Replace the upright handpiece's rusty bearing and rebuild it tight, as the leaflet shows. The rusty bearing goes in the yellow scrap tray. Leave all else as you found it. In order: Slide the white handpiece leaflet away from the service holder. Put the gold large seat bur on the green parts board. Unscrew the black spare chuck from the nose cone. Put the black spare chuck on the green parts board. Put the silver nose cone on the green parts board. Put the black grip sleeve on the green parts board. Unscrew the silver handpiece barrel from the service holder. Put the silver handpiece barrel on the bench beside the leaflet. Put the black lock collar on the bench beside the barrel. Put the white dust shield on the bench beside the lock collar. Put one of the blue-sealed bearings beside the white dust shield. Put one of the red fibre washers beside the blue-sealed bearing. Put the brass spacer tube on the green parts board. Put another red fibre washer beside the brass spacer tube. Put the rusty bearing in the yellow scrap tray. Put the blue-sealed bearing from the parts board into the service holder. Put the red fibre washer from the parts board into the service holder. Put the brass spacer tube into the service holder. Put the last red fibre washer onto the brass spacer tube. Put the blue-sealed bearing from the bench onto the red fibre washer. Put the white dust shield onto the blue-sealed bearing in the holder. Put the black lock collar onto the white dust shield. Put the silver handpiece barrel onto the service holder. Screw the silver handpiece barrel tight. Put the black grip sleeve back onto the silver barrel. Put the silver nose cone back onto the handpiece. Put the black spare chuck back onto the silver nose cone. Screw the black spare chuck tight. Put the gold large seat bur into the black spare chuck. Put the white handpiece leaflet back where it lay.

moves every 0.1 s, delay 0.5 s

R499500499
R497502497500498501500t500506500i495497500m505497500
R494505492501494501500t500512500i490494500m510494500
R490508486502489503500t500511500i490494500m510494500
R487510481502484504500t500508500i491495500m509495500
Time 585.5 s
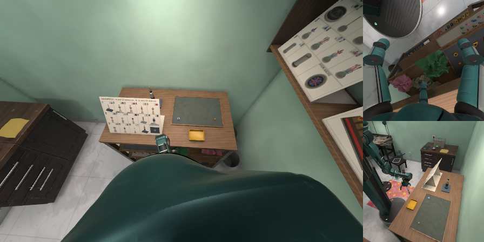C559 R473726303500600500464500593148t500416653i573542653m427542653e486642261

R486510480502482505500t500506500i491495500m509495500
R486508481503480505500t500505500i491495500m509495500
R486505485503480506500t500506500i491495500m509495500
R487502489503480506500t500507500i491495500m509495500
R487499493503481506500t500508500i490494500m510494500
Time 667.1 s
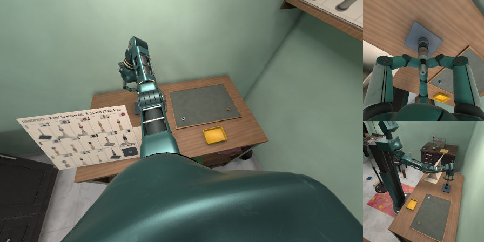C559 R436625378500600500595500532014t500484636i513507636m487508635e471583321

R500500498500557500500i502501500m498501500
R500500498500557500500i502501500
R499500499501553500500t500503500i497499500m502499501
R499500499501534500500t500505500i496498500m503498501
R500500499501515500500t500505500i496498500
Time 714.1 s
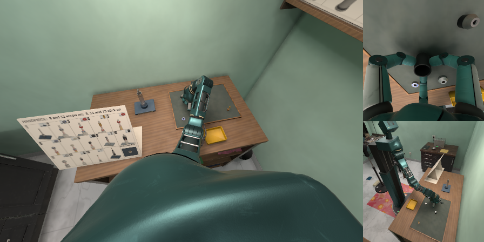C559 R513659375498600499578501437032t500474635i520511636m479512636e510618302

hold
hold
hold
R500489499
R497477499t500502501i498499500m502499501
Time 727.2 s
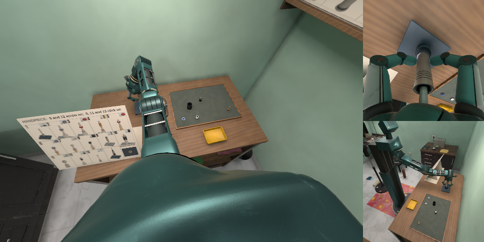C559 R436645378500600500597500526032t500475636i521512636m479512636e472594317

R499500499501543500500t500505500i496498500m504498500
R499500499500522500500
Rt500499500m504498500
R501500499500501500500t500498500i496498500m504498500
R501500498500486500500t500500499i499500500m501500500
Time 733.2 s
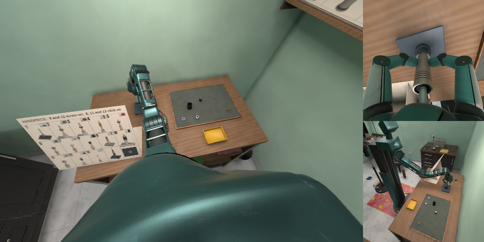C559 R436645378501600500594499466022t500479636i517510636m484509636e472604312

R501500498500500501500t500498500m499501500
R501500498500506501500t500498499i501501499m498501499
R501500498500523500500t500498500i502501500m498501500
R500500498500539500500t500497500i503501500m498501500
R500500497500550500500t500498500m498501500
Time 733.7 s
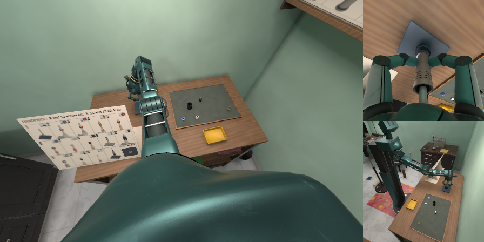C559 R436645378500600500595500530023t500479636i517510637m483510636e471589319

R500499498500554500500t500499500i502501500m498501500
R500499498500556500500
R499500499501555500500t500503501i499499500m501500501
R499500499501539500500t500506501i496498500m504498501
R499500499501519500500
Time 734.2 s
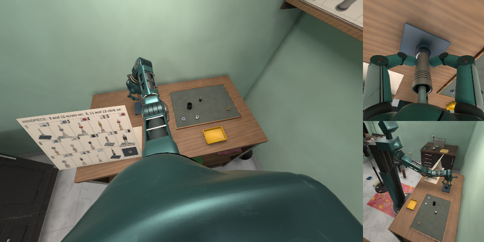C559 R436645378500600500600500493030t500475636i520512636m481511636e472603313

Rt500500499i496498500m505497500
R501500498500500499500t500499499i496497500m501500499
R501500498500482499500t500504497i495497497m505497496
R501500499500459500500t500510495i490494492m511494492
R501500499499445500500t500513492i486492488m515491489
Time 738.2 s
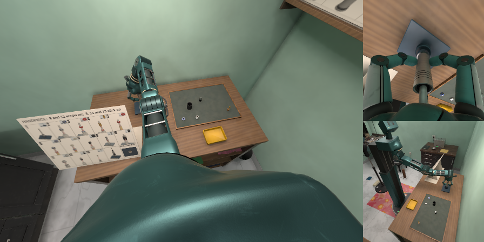C559 R436645378500600500596500530028t500476636i519511636m482510636e471591319

R501500497500548500500m498501500
R500499498500553500500
R499500498500556500500m499501501
R499500499501557500500t500501501i500500501m500500501
R500500499501543500500t500505500i496498500m504498500
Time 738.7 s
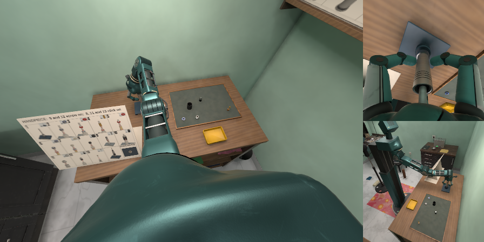C559 R436645378500600500600500505032t500475636i521512636m480512636e472598315

R500500499501522500500t500505500i496498500
R500500498500507500500t500505500i496498500m504497500
Rt500499499i496498500m504498500
R501500498500486500500t500500499i499500499m501500499
R501500498500464499500t500505496i493496495m507496495
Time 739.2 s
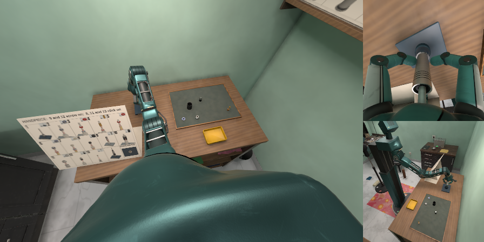C559 R436645378500600500565500424030t500477637i521512636m480512637e470611306

R501500499500447500500t500511494i487493491m512493491
R501500499500442500500t500514492i485491489m515491489
R500499499500445501500
R500499499500451501500m514492490
R500499499500457501500t500510494i488493492m511493492
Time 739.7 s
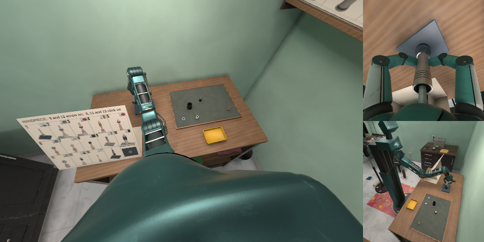C559 R436645378501600500576500435024t500478636i517510636m484509636e470610307

R500499498500472500500t500504498i495497497m505497497
Rt500499500i500500501m499500500
Rt500498500i501501500
R500500498500503500500t500498500i502501500m498501500
R500500498500518500500t500498499i502501499
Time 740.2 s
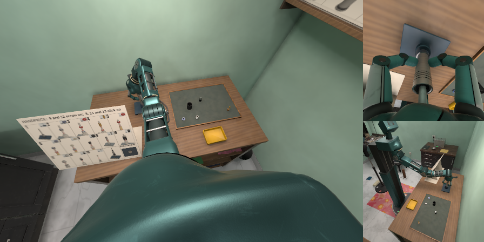C559 R436645378500600500598500521022t500479636i517510635m484509635e472594317

R500500499500535500500t500498500m498501500
R501500498500548500500t500499500
R501499498501553500500i501501500m498501500
R500500498501556500500i502501501m498501500
R499500498500556500500m498501500
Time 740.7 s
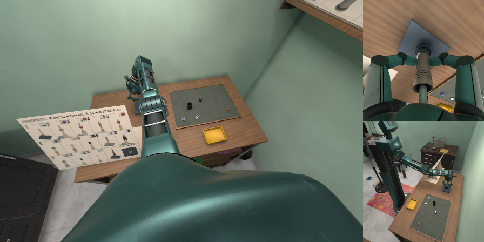C559 R436645378500600500598500522028t500476636i519511636m482510636e472593318

R499500499500545500500t500506500i497498501m503498501
R500500499501525500500
Rt500502500i496498500
R501500498500502500500t500498500i496497500m504497500
R501500498500488500500t500502498i496498497m504498497
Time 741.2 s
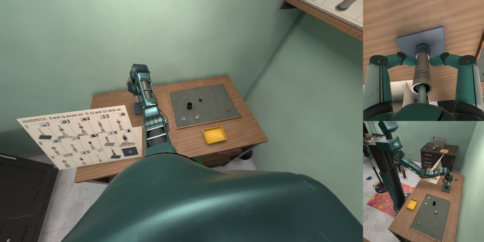C559 R436645378500600499576500435032t500475636i521512636m480512636e470610307

R501500499500466500500t500509495i491495493m509495493
R501500499500448500500t500513492i486491488m514492488
R501499499500442500500t500514492i485491489m514491489
R501499499500444500500
R500499499500450501500
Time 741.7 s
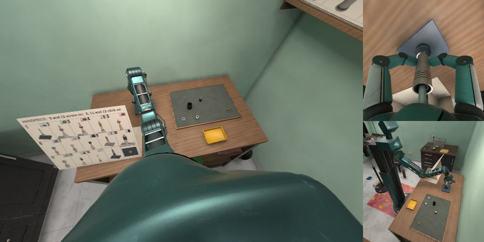C559 R436645377500600500564500423024t500477636i517510637m484509637e469611306

R500499499500455501500t500511494i487492491m512492491
R500499498500470500500t500505498i494496497m506497497
Rt500499500i499500500m500500501
R500499498500499500500i501501500m499501500
R500499498500503500500t500498499i501501499m498501499
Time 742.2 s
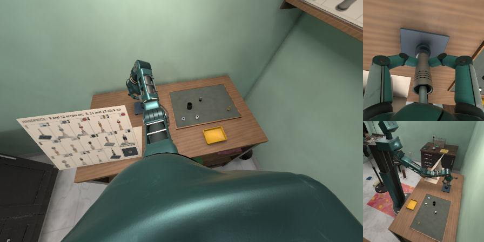C559 R436645378500600500600500505022t500479636i517510636m484509635e472598315

R501500498500516500500t500498499i502501499m498501499
R501500498500533500500t500497500m498501500
R501500498500546500500t500499500i502501500
R500499498500553500500m498501500
R500500498500556500500t500500501i502501501m498501501
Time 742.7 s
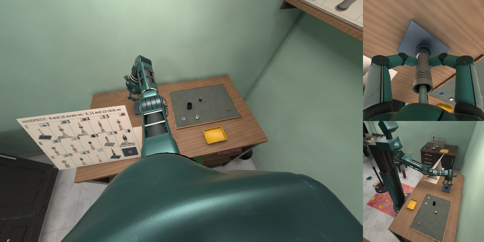C559 R436645378500600500596500529026t500477636i518511636m483510636e471591319

R499500498500557500500m498501501
R499500499501547500500t500505501i496498501m504498501
R499500499501527500500
Rt500505500i496497500m505497500
Rt500499500i495497500m501500500
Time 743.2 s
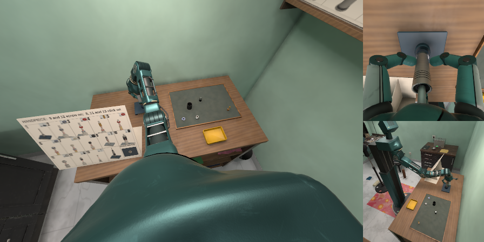C559 R436645378500600499588499453031t500475636i521512636m480512636e471607309

R501500498500500500500t500504497i494497496m506497496
Rt500509494i488493491m512493491
Rt500512492i486492488m515491488
R501499499500489500500t500512492i485491488m515491488
R501499498500468500500
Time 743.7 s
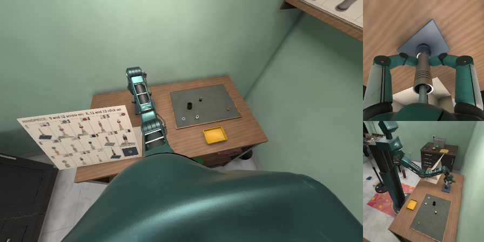C559 R436645378500600500560500420025t500478637i517510637m483510637e469611306

R501499498500450500500m516490488
R501499498500442500500
R501499498500443501500
R501499498500449501500
R501499498500454501500t500511494i486492490m514491490
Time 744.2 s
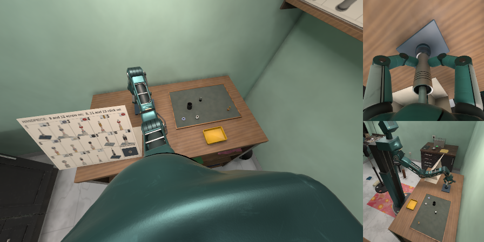C559 R436645378500600500574500432022t500479636i516509636m484509636e470610307

R501499498500468501500t500505497i493496496m507496496
Rt500499500i499500500m501500500
Ri501500500m499500500
R501499498500502500500t500498500i501501500m498501500
R500500498500515500500t500498500i501501500m498501500
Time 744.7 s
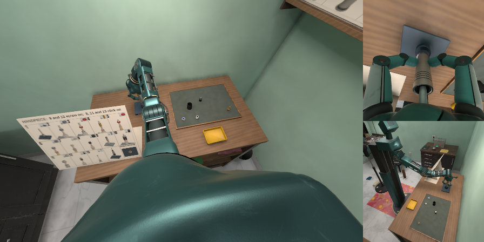C559 R436645378500600500598500518022t500479636i516509636m484509636e472594317

R501500498500532500500t500497499i502501499m497502499
R501500498500545500500i502501499
R500499498500552500500t500499500i503502500m498501500
R499499498500555500500m498501501
R499500498500556500500
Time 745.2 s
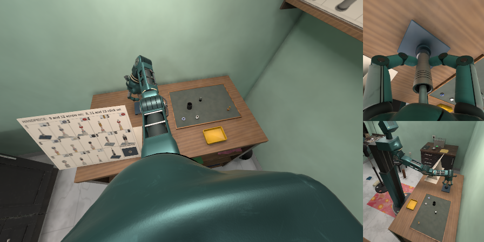C559 R436645378500600500597500523027t500477636i518511637m482511636e472593318

R499500499500549500500t500505500i496498500m503498500
R499500499501529500500m504498500
Rt500505501i496498500m504498500
R501500498500502500500t500499500i496498500m504498500
R501500498500492500500t500499499i498499499m501499499
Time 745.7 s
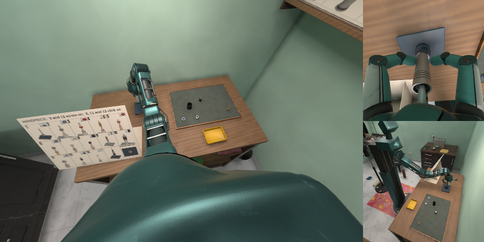C559 R436645378500600499579500438033t500475636i522512636m479512636e471609308

R501501498500471499500t500505497i492496495m508496495
R501500499500451499500t500511494i487492490m513492490
R501500499500443500500t500512494i487492490m513492491
R500499499500443501500t500512493i485491489m514492490
R500499499500448501500
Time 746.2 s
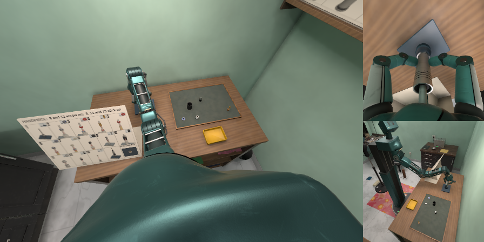C559 R436645378500600500563500422025t500477636i517510637m482510637e469611306

R500499499499454501500i486491490m513492491
R500499498500468500500t500506497i493496496m507496496
R500499498500485500500t500499500i499500500m501500500
Ri501500500m499500500
R500500498500501500500t500498500i501501500m498501500
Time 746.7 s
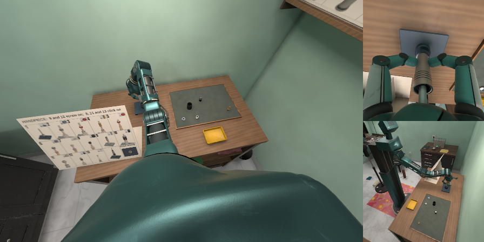C559 R436645378500600500600500502022t500479636i516509636m484509635e472599315

R500500498500513500500t500498499i502501499m498501499
R500500498500531500500t500497499i502501499m498501499
R501500498500544500500t500499500m498501500
R501500498500551500500i502501500
R500499498501555500500i502501501m498501501
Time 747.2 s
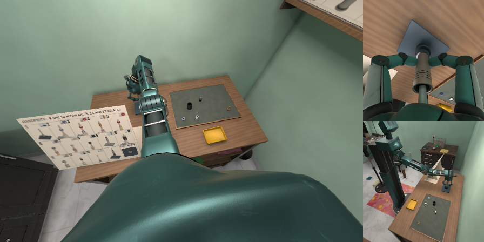C559 R436645378500600500595500530026t500477636i518510636m483510636e471590319

R499500498501557500500m498501501
R499500499501551500500t500504501i497498501m503499501
R500500499500531500500t500505501
R500500499500512500500t500505500i496498500m504498500
Rt500499500i495497500m504497500
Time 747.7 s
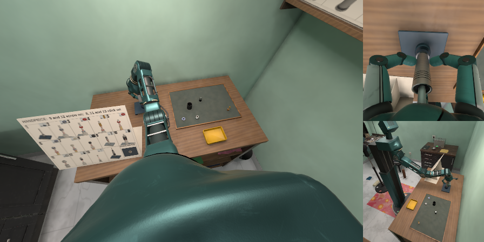C559 R436645378500600499590500457031t500475636i520512636m480511636e472607310

R501500498500494500500t500500499i498499499m502499499
R501500498500473499500t500506496i492495494m508496494
R501500499500453499500t500512493i487492489m513492489
R501500499500442500500t500514492i484491488m515491488
R501499499500442501500
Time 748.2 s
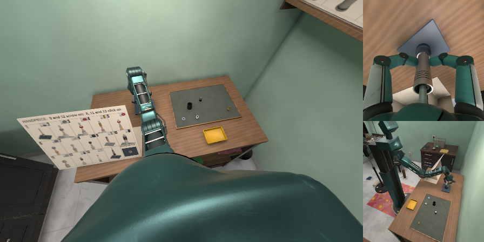C559 R436645378500600500560500420025t500479637i518510637m483510637e469611306

R501499499500448501500
R501499499500454501500
R500499498499466501500t500506496i492495495m508495495
Rt500499500i499500500m501500500
R500499498500496500500i501500500m499500500
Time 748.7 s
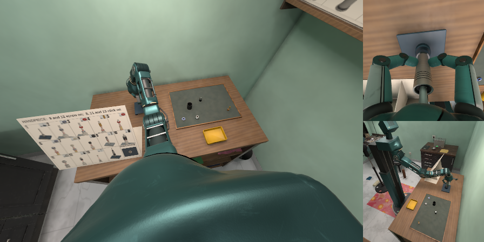C559 R436645378501600500598499482022t500479636i517510636m484509635e472603312

Rt500498500i501501500m499501500
Rt500498500i502501500m498501500
Rt500497500m498501500
Rt500499500i502501500
hold
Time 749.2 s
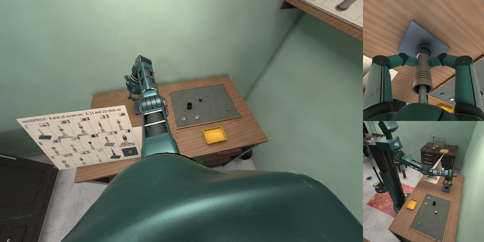C559 R436645378500600500596500530025t500478636i518510636m483510636e471590319

R501499498500511500500i502501500m498501500
R501499498500529500500
R501500498500545500500t500499500m498501500
R500500498500552500500
R500500498500555500500
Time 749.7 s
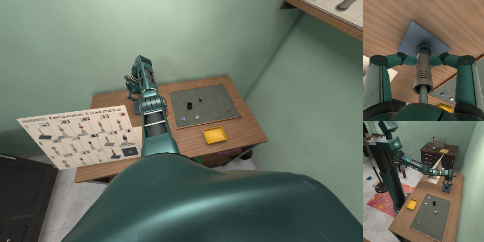C559 R436645378500600500596500530030t500475636i520512636m481511636e471590319

R500500498500557500500
R500500498501551500500t500505500i497498500m503498500
R499500499501531500500i496498500m504498500
Rt500505500i496498500
R501500499500502500500t500498500i496498500m504498500
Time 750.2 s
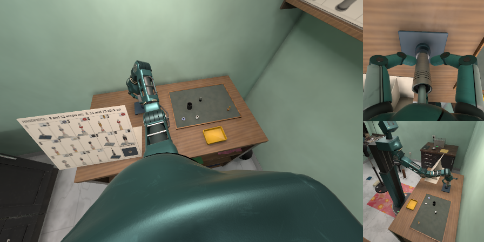C559 R436645378500600499590499457033t500475636i521512636m479512636e472607310

R501500498500494500500i498499500m500500501
R501500498500473500500t500503498i495497497m504497497
R501500499500453499500t500509495i490494492m511494492
R500500499500443500500t500513493i485491489m515491489
R500499499500443501500t500513493i485491489
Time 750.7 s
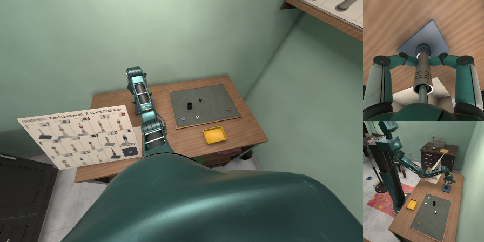C559 R436645378500600500560500420026t500478637i518510637m482510636e469611306

R500499499500448501500
R500499498500454500500
R500499498500466500500t500506497i492495495m507496496
R500499498500483501500t500500499i499500500m501500500
R500499497t500499500i501500500m499500500
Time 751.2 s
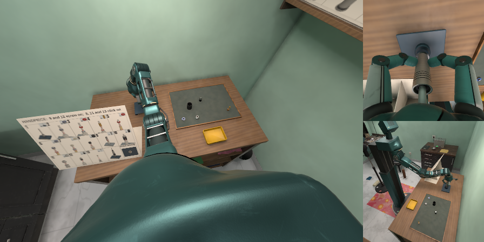C559 R436645378500600500598500482022t500478636i516509636m484509635e472603312

R500499497500501500500t500498500i501501500m498501500
R500500498500512499500t500498499i501501499
R500500499500529499500t500497500i501501499m497501500
R501500498500543500500t500499500
R501500498501551500500
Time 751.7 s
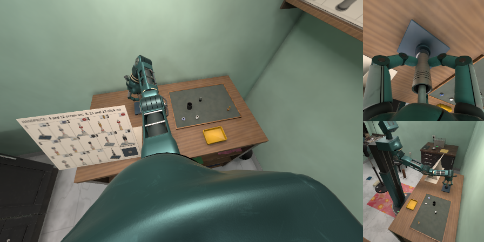C559 R436645378499600500595501531025t500477636i517510636m484510636e472590319

R500500498501555500500
R499500499500557500500i502501500m498501500
R499500499500552500500t500504501i498499501m502499501
R499500499501533500500t500506501i496498501m503498501
R500499499501513500500t500505500
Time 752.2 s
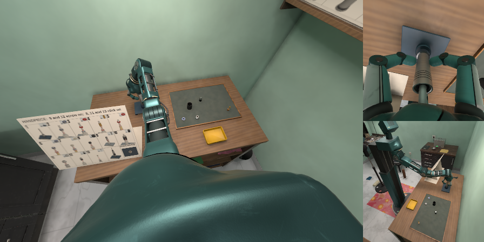C559 R436645378500600500597500478030t500475636i519511636m481511636e472604312

R501500498500503500500t500499500i500500499m504497500
R501500498500496500500t500502498i496498497m504498498
R501500498500475499500t500508495i489494493m509495493
R502500499500454499500t500511493i487492491m511494491
R501500499500443500500m511494492
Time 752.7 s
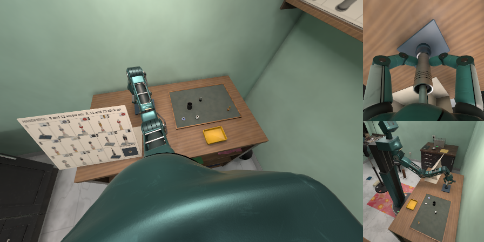C559 R436645378499600500560501420025t500479637i518510637m482510637e469611306

R501499499500442501500t500511493i486492490m512493491
R501499499500447501500t500512493i484491489m514492490
R501499499500453501500t500513492i484490488m515491489
R501499499500464501500t500507496i490494494m509495495
R500499498499481500500t500501500i499499500m501499500
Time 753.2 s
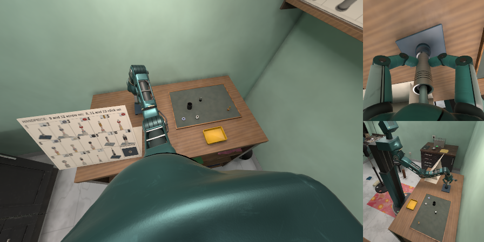C559 R436645377501600500592499461022t500479636i517510636m484509635e472606310

Rt500499500i501500500m499500500
R501499498500501500500t500498500i501501500m499501500
R501500498500510500500t500498499i501501499m498501499
R501500499500527500500t500497499i502501499m498501499
R500500498500541500500t500497500m498501500
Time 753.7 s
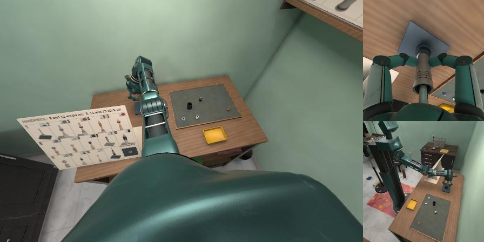C559 R436645378500600500595500530023t500479636i517510636m484509636e471590319

R500500498500550500500t500498500i502501500m498501500
R500499498501555500500t500500501m498501501
R500499498501557500500i501501501m498501501
R500500498501553500500t500504500i498499501m502499501
R499500499500535501500t500506500i496498501m504498501
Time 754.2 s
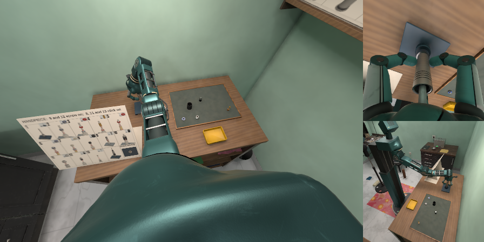C559 R436645378500600500600500498030t500475636i520512636m481511635e472599315

R499500499500516500500
Rt500499500i495497500m505497500
Ri498499499m500500499
Rt500505497i494496495m507496495
R501500499t500511494i488493490m513493490
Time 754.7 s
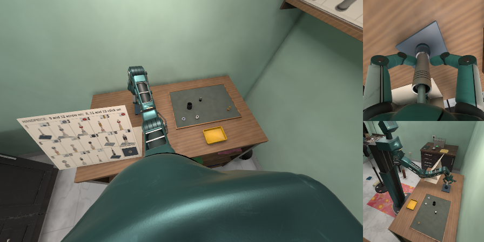C559 R436645378499600500562500422028t500478637i520511637m481511637e470611306

Rt500512493i486492489m515491489
Ri486492491m514492490
hold
hold
R502499500i486492490
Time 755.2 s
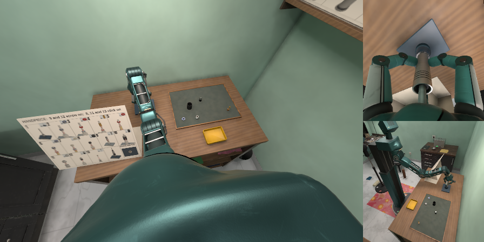C559 R436645377500600500560500420023t500479636i516510636m484509636e469611306

hold
Rt500511493m515491489
Rt500512492i484491488m516491488
R502499499500488500500
R502499499500466500500
R502499499500448500500
R502499499500441501500
R501499499500444501500
R501499499500450501500
R501499499500455501500t500511493i486492490m514492490
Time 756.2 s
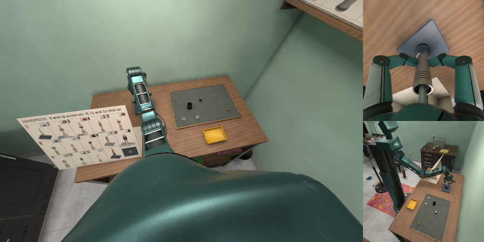C559 R436645378500600500568499427022t500479636i516509636m484509636e470610307

R501499499499470501500t500505498i494497497m506497497
R501499498t500499500i500500501m500500501
Ri501501500m499500500
R501499498500502500500t500498499i502501499m499501499
R501500498500516500500t500498499i502501499m498501499
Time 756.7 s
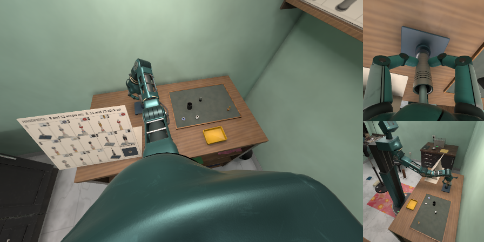C559 R436645378501600500599499512022t500479636i516509636m484509636e472594317

R501500498500533500500t500497500i503502500m497502500
R501500498500546500500t500497500i502501500
R500499498501552500500
R499500498501555500500t500501500i501501500m498501500
R499500498500557500500
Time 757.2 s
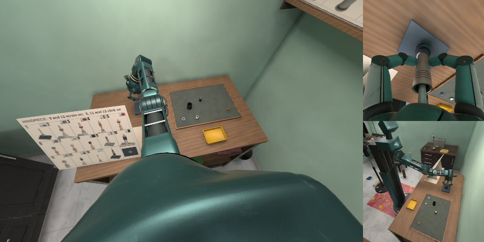C559 R436644378500600500596500527027t500477636i518510636m482510636e472592318

R499500499500547500500t500506501i496498501m504497500
R499500499501526500500
R500500498501509500500t500505500
R501500498500502500500t500499500i495497500m500500499
R501500498499490500500t500501498i497498498m503498498
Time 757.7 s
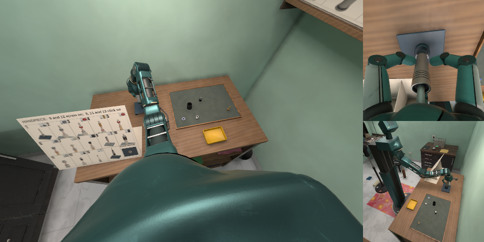C559 R436644378500600500583500445033t500474636i521512636m479512636e471609308

R501500499499468499500t500507495i492495494m509495494
R500500499500450500500t500510494i489493491m513492492
R500500499500443501500t500510494i488493491
R500499498500444501500t500511494i487492491m513492491
R500499498500449501500t500512493i486491489m515491490
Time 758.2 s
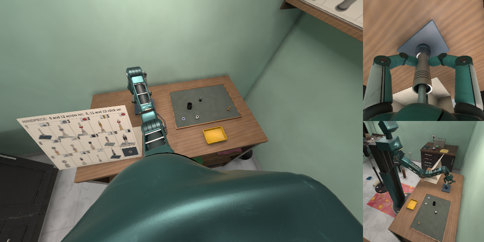C559 R436644378500600500561500420025t500478637i516509637m482511637e470611306

R501499498500455500500i486492490m514491490
R501499497500469500500t500505497i493496496m507496496
R501499497t500499500i499500500m501500500
Ri501500500m499501500
R501500497500502500500t500498500i501501500m498501500
